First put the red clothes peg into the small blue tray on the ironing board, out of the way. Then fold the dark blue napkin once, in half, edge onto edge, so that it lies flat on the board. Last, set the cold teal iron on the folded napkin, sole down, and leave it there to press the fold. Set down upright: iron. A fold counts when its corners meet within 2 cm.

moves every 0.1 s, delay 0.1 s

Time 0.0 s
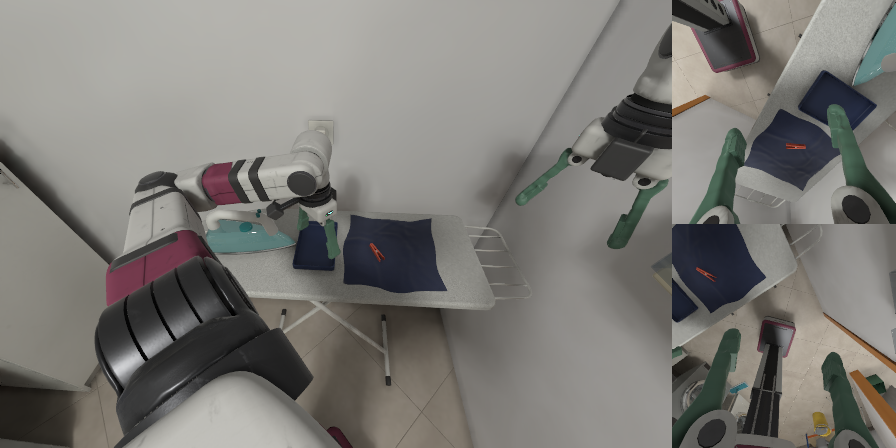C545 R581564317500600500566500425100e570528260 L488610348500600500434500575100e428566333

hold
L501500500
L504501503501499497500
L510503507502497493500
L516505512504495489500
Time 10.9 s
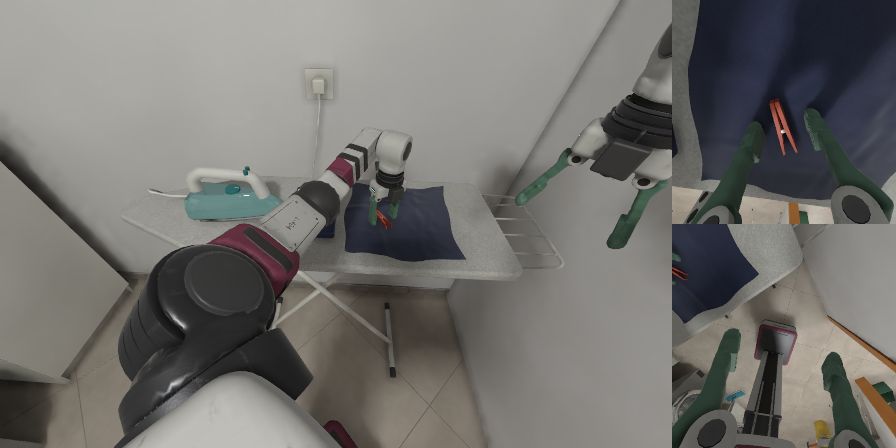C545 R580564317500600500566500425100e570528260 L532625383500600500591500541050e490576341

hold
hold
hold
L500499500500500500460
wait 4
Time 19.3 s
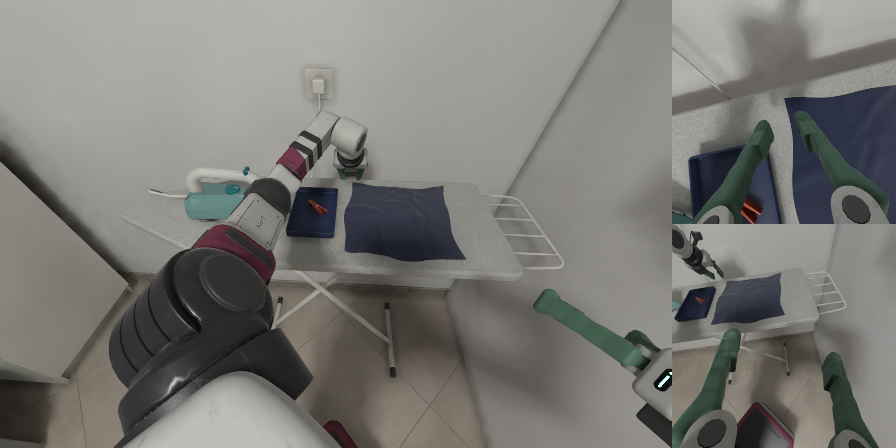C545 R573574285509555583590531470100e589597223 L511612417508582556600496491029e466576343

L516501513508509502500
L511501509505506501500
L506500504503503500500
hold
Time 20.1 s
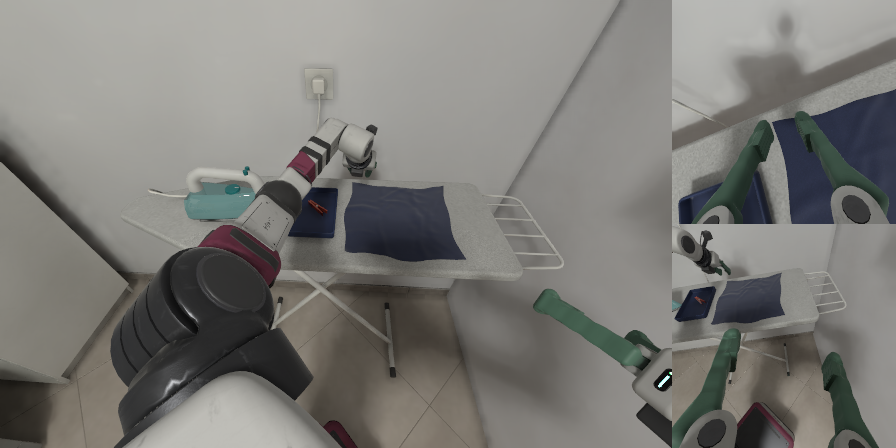C545 R573574285509555583590531470100e589597223 L518612423513576563598500479029e471577343

L500520513
L500519511
L500517506500500499500
L499515502
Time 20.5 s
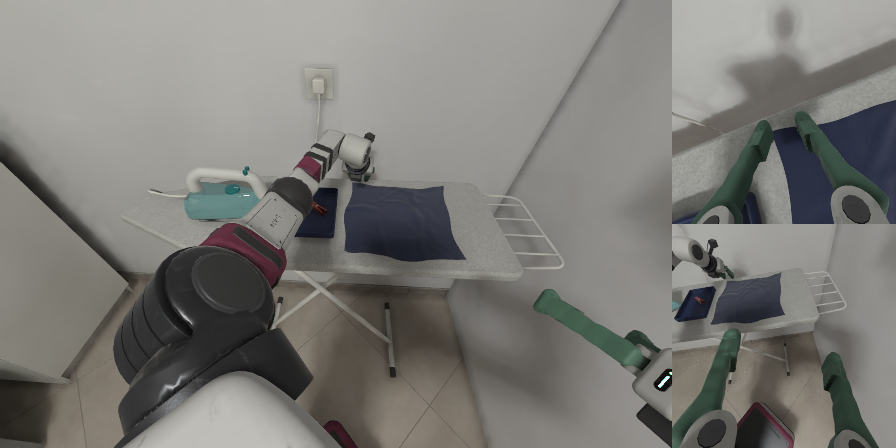C545 R573574285509555583590531470100e589597222 L518621428513577563598500479029e477576343

L499510501
L500507500500500500494
L502504500
L504504500500500500490
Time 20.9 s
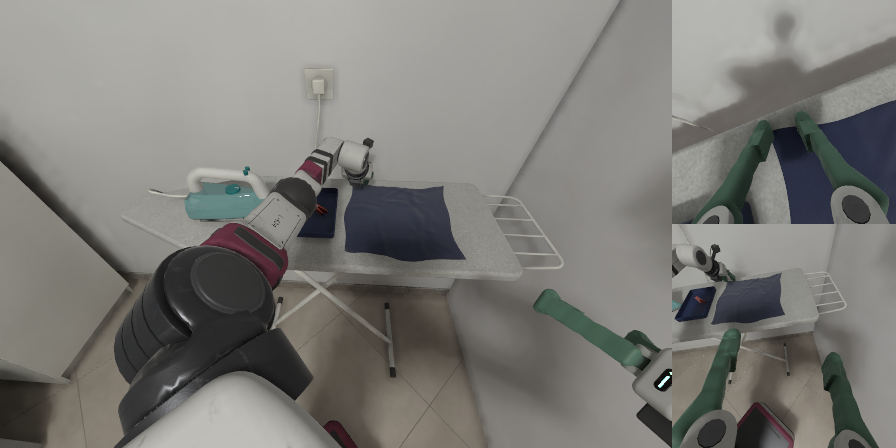C545 R573574285509555583590531470100e589597223 L518624429514576563598500479029e479576343

L505504500500500500490
L505504500499500500490
L505504500499500500491
L505504500500500500493
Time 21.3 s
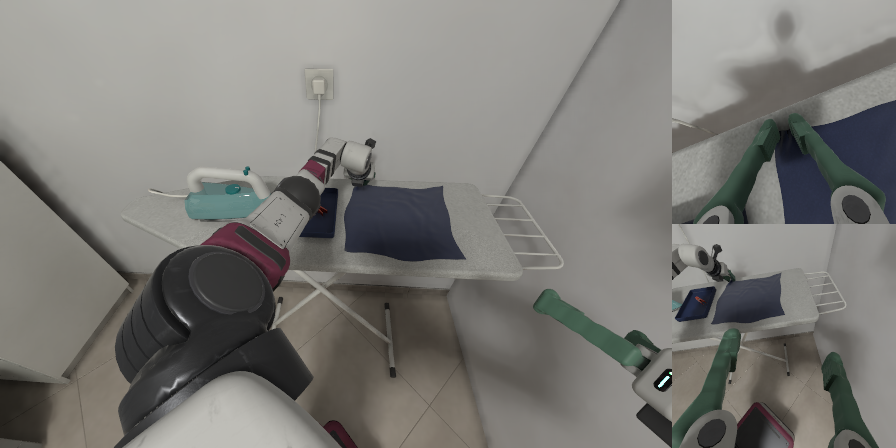C545 R573574285509555583590531470100e589597223 L520624429514576563598500479008e481575343

L505504500
L504504500
L503504500499500501495
hold
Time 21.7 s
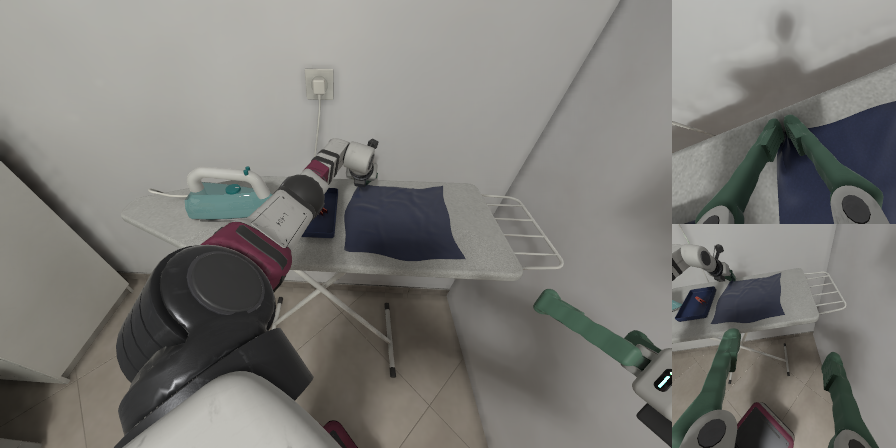C545 R573574285509555583590531470100e590597223 L522625429514576563598500479002e482574343

hold
hold
L499494495
L498483489499499500500
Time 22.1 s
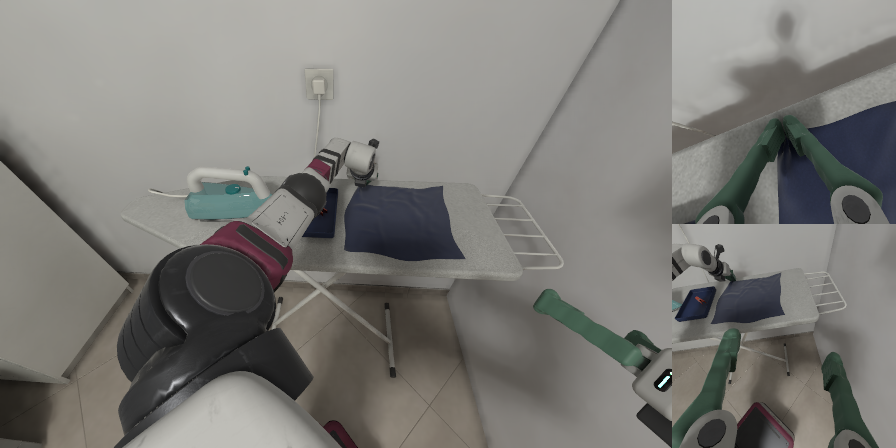C545 R573574285509555583590531470100e589597223 L522624428513577563598500479001e483573343

L496472483499499500500
L494466477498500500500
L492466471498500500500
L492470466498500500500
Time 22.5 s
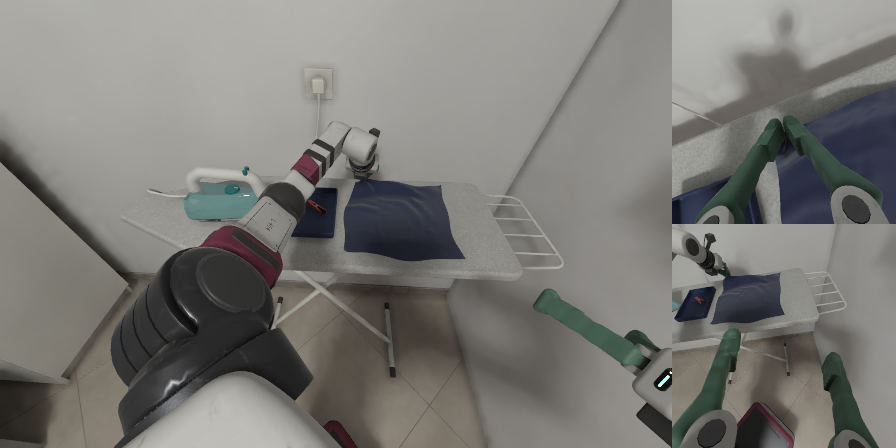C545 R573574285508555583590531470100e589597223 L520612420513577562598500479001e473578342

L491476461497500500500
L490482458
L489491456497500501500
L489500455497500501500
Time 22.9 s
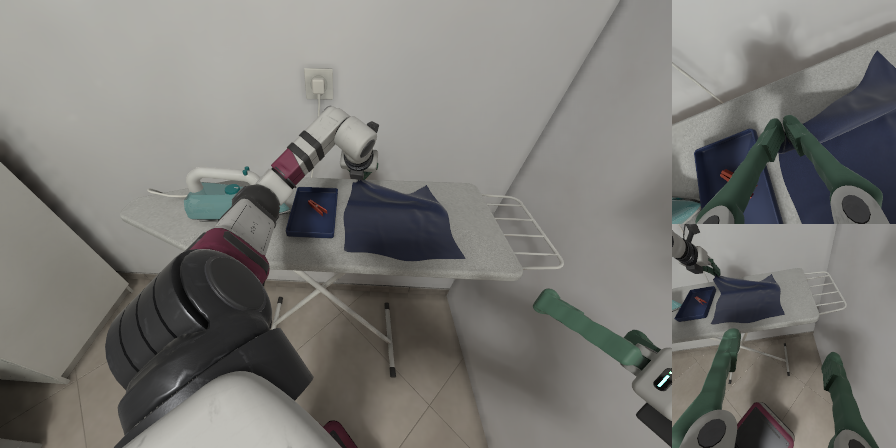C545 R573574285508555583590531470100e589597223 L515602400513579560598499479001e458579341

L490509457497499501500
L490517461497499501500
L492521466497500500500
L493523471
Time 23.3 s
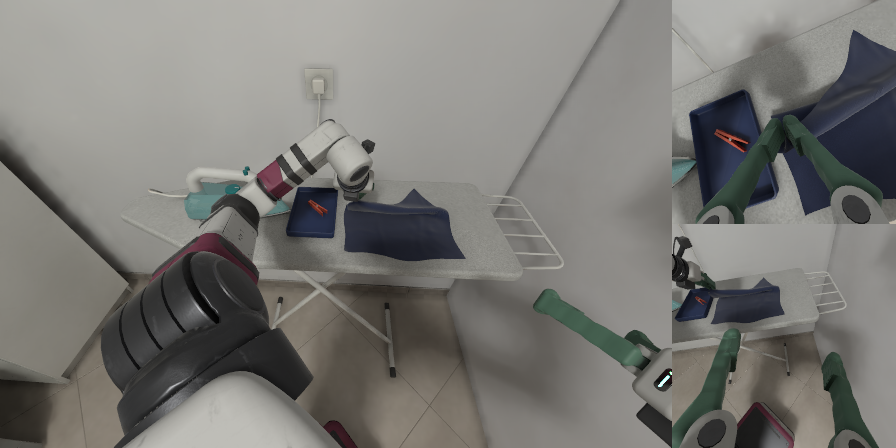C545 R573574285508555583590531470100e589597223 L512607385513580558598499480001e451582338

L494522476498500500500
L495520480498500501500
L497518485498500501500
L498516489
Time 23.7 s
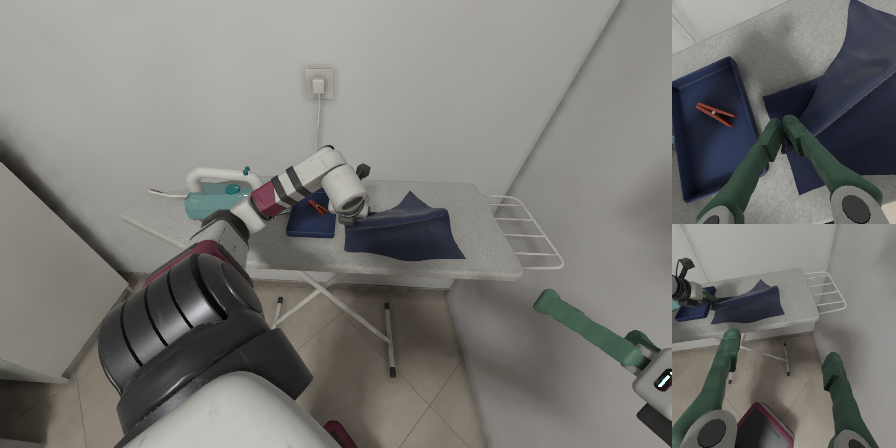C545 R573574285509555583590531470100e589597223 L509616375513581557598499480001e446587334

L498509494499500500500
L499503497
L500500499
hold
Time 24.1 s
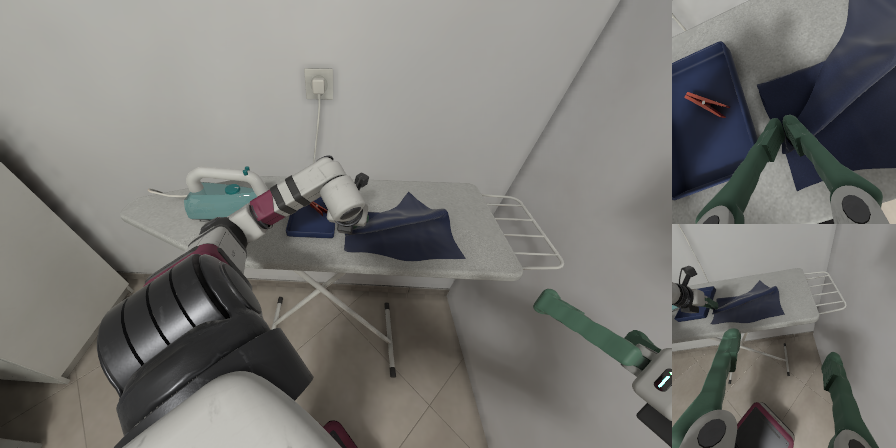C545 R573574285509555583590531470100e589597223 L509620373513582556598499480001e445590332

hold
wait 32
L500500499
L499500497500500500510
L497500498500500500509
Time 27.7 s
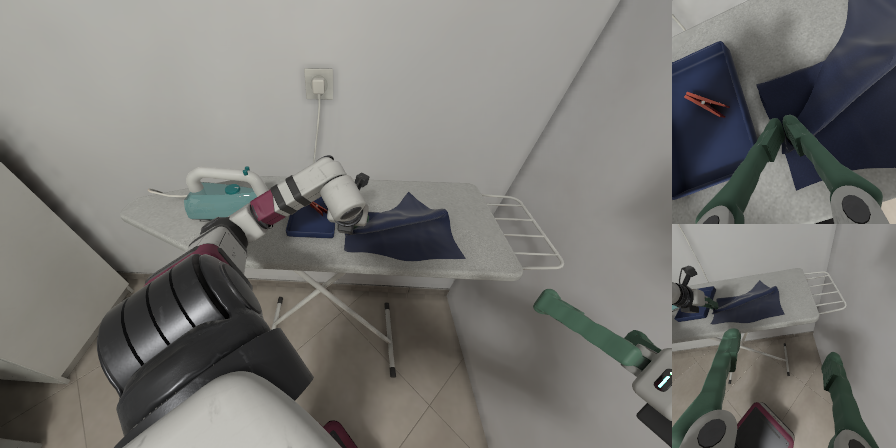C545 R573574285509555583590531470100e589597223 L509620372513582556598499480001e445590332

L495500500500500500519
L494500500
L494500500500500500521
L494500500
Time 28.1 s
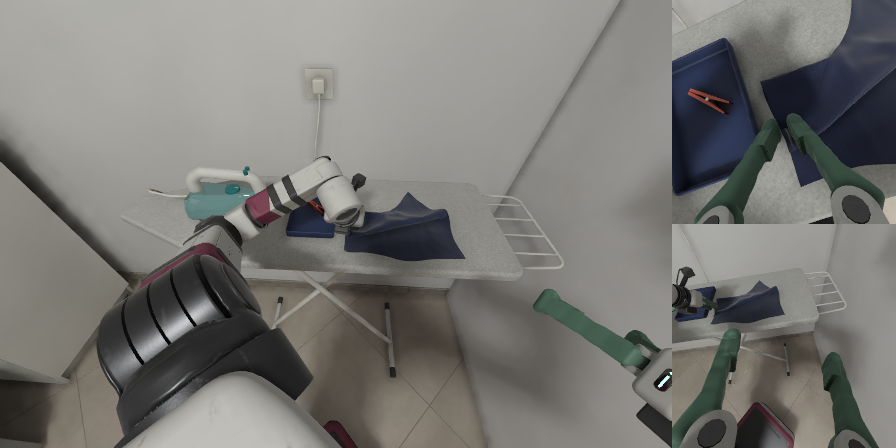C545 R573574285509555583590531470100e589597223 L507620372513582556598499480011e443589331

L495500500
L497498500
L499495501
L501487502501501500500
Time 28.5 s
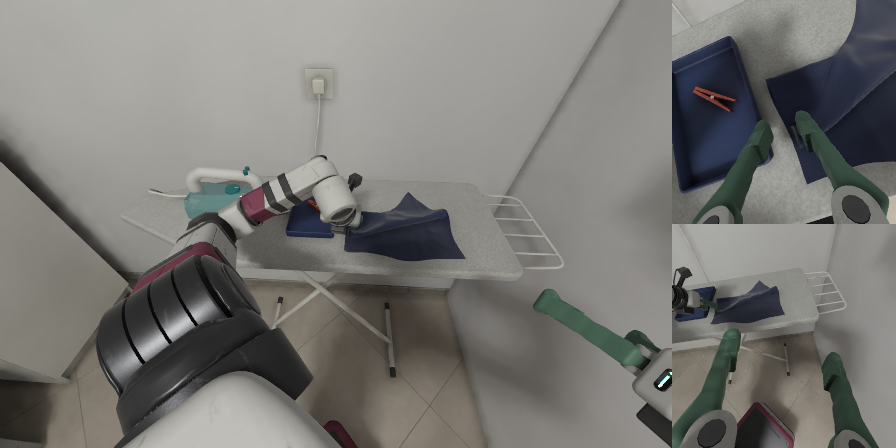C545 R573574285509555583590531470100e589597223 L505619372513582556598499479030e440587332

L503480505501503500500
L509474510502505499500
L517473515503506499500
L528482521504507499500
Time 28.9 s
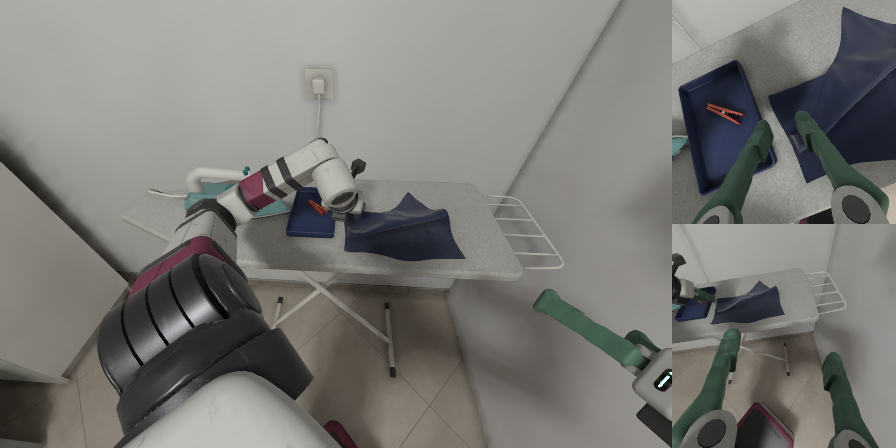C545 R573574285509555583590531470100e589597223 L508610376516581557597499474030e441582335

L538492524504507499500
L542500526504507499500
L542504525504507498500
L542505525504507498500
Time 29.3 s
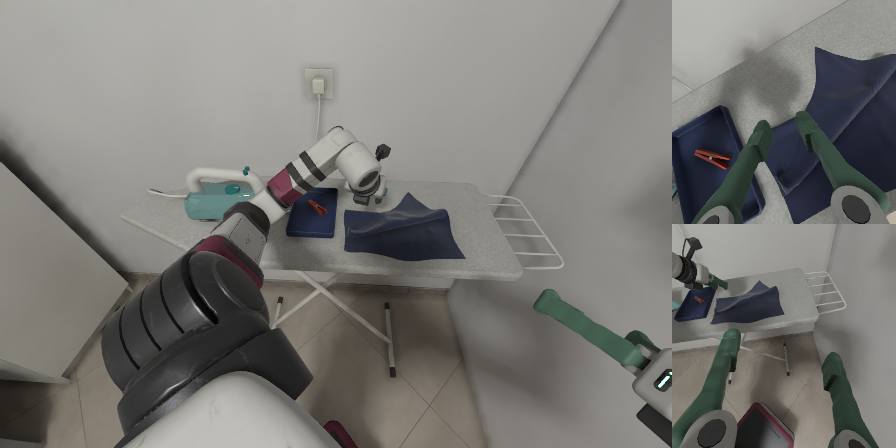C545 R573574285509555583590531470100e589597223 L524607386524578559593499464030e455586337

L542504525504507498500
L541504524504506499500
L541505524504506499500
L540506524504506498500
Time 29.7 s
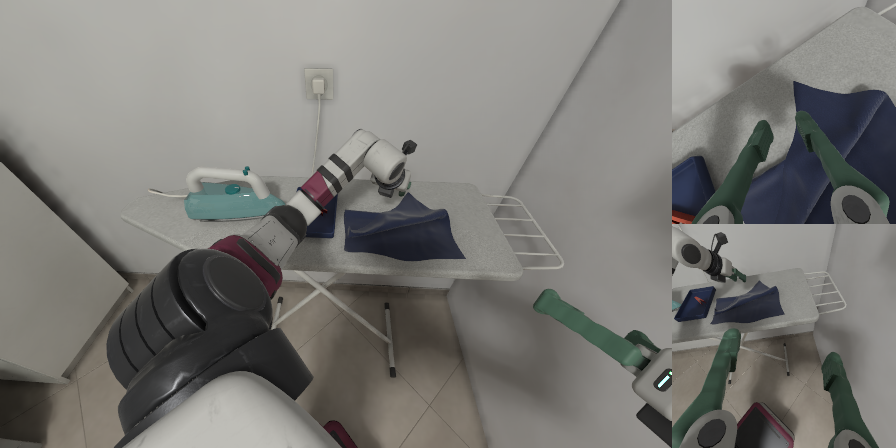C545 R573574285509555583590531470100e589597223 L542609397530575559589499455030e473588338

L536506522504506498500
L527505517504505499500
L517503511503503499500
L508501505
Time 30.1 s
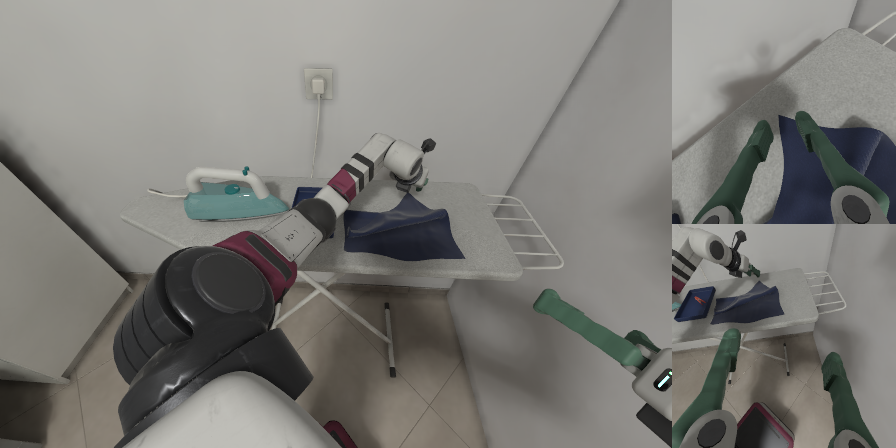C545 R573574285509555583590531470100e589597223 L556612406536572560586500448030e487584338

hold
L500501500
hold
hold
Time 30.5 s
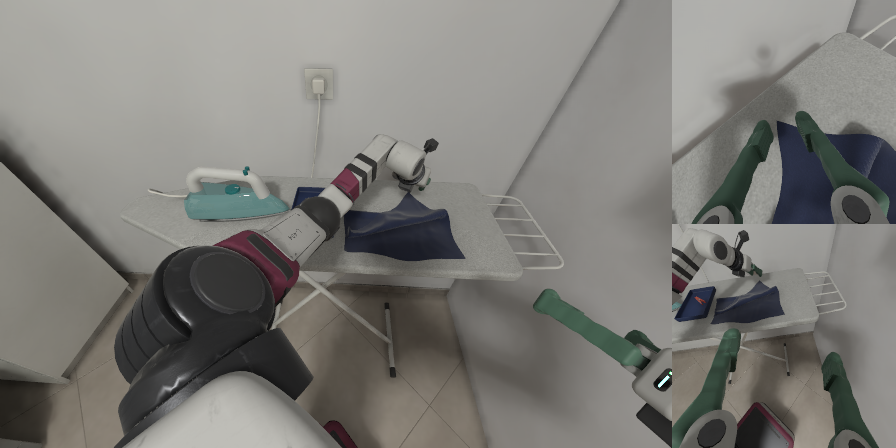C545 R573574285509555583590531470100e589597223 L557612407537571560585500448030e490583338

L500508505500502500500
L501515510500504500500
L501519510500504500500
L501519508500504500500
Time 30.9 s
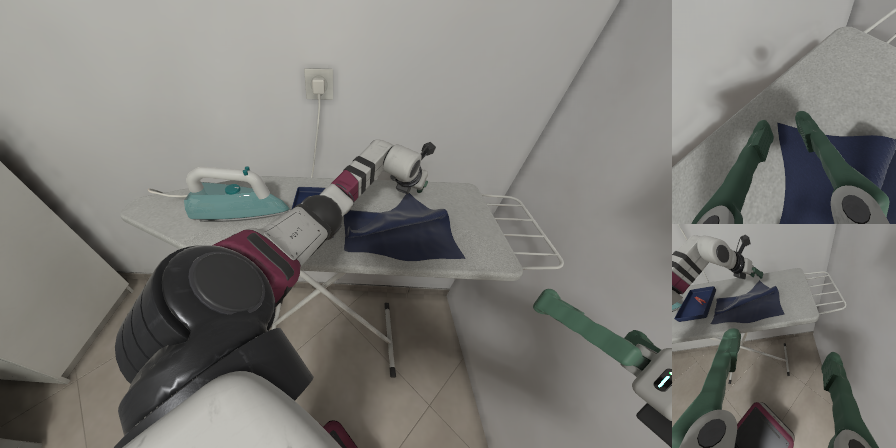C545 R573574285509555583590531470100e589597223 L558616409539571559583500445030e490582338

L500517505
L500513502
L500509500
L500506499501500500470
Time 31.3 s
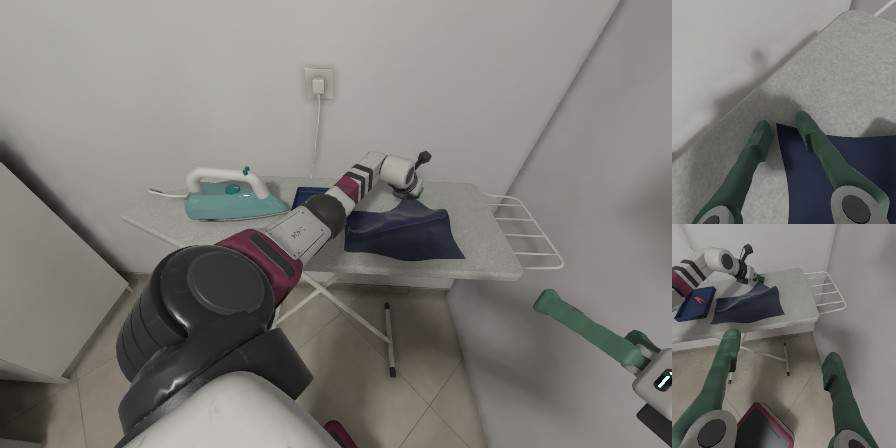C545 R573574285509555583590531470100e589597223 L558623411540571558582500442030e492581337

L500504499
L500504500
L500505500499500500500
hold
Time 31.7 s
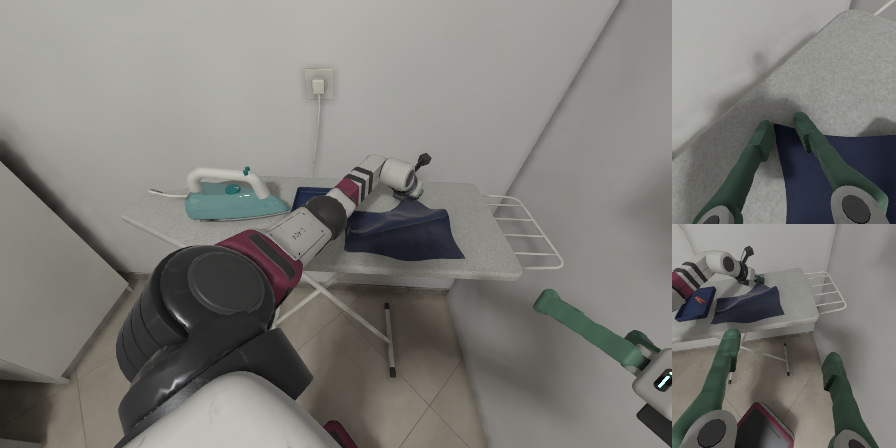C545 R573574285509555583590531470100e589597223 L558624411541570558582500442021e493582337

hold
L498503501
hold
hold
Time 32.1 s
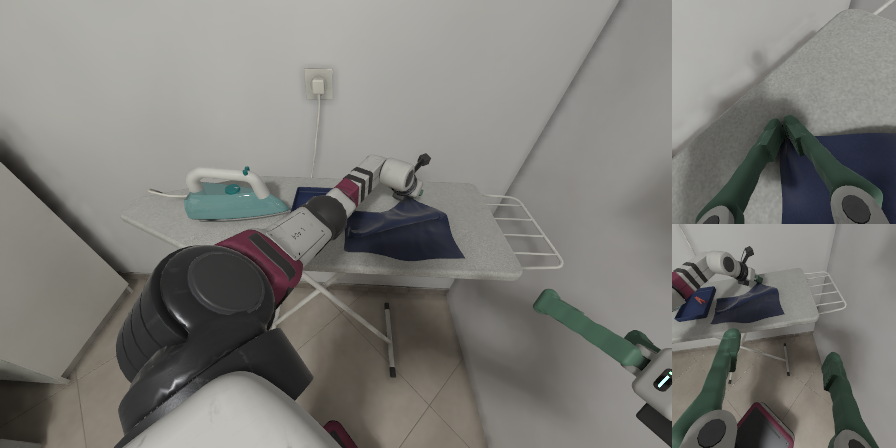C545 R573574285509555583590531470100e589597223 L558624411541570558582500442001e493582337

hold
hold
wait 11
L500493495499500499500
L502482488498500498500
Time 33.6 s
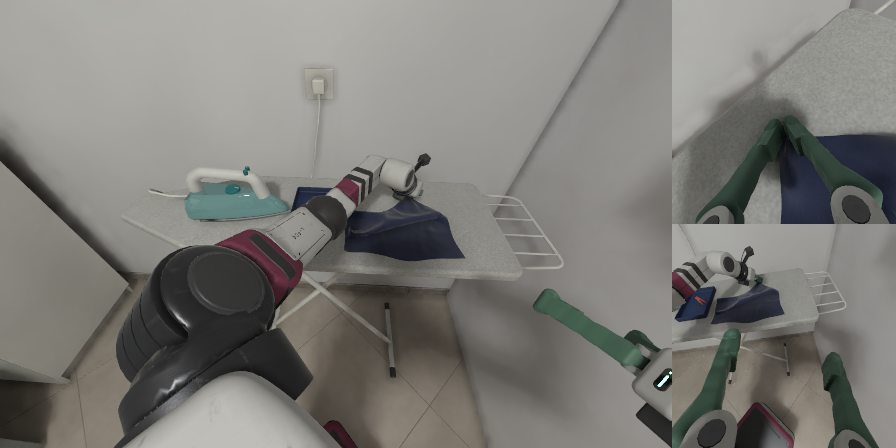C545 R573574285508555583590531470100e589597223 L558624411541570558582500442001e493582337

L504471482497501497500
L505465478497501497500
L505464474496501497500
L505466470496501496500
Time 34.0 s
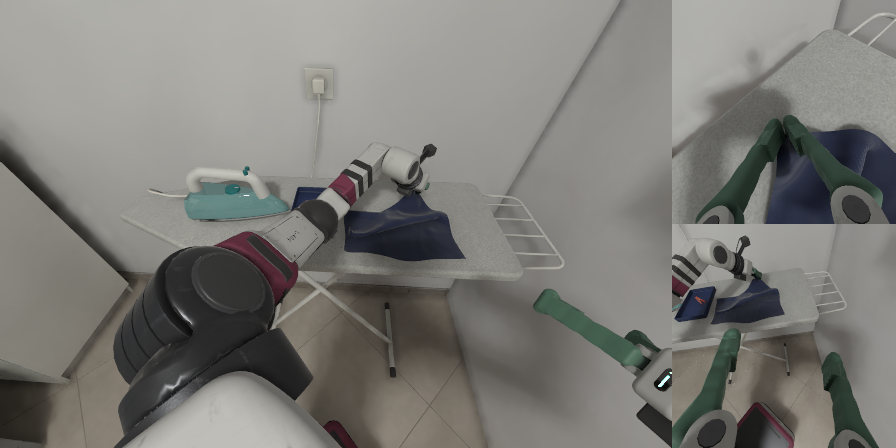C545 R573574285508555583590531470100e589597223 L560613404544571555581494442001e488584337

L503471467496501496500
L503477463496501496500
L506485460496501496500
L510493459495501496500
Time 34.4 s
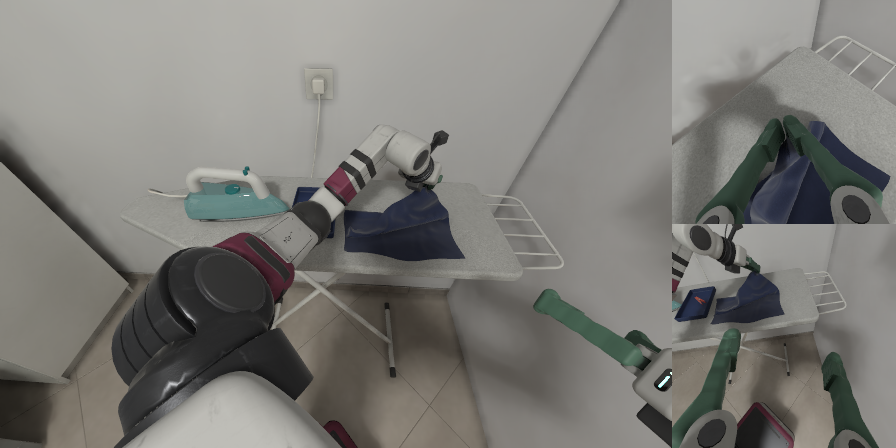C545 R573574285509555583590531470100e589597223 L561601390550570551580486441001e485586337

L516506462495501496500
L520518466496501496500
L517523474496501496500
L511525482496501497500
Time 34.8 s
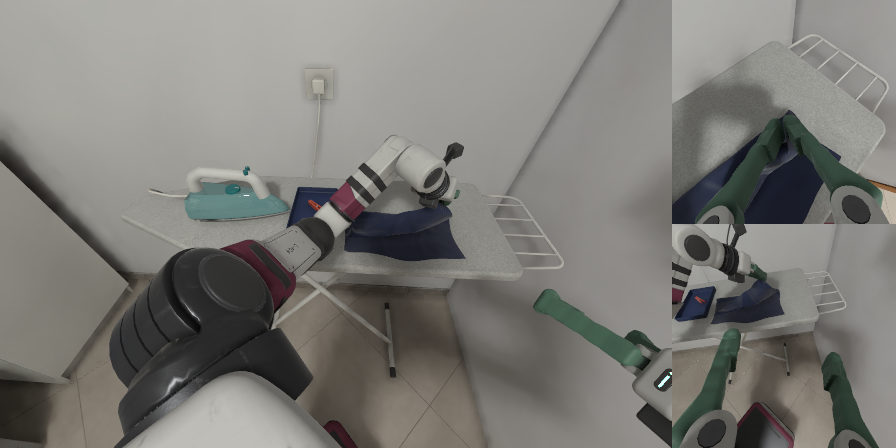C545 R573574285509555583590531470100e589597223 L568602373555570546578478441001e487593332

L507526487497501497500
L504526489498501497500
L502524492498500498500
L501520494498500498500
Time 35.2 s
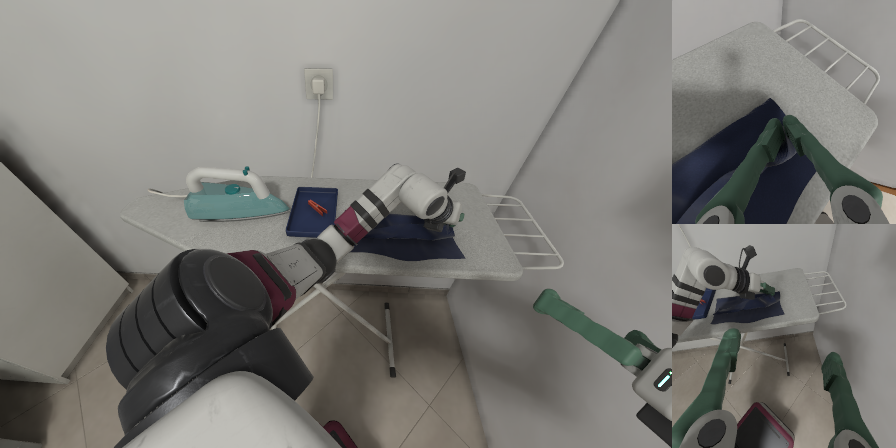C545 R573574285509555583590531470100e589597223 L571614367559569542576472441001e487601325

L501511497
hold
L500500500
hold
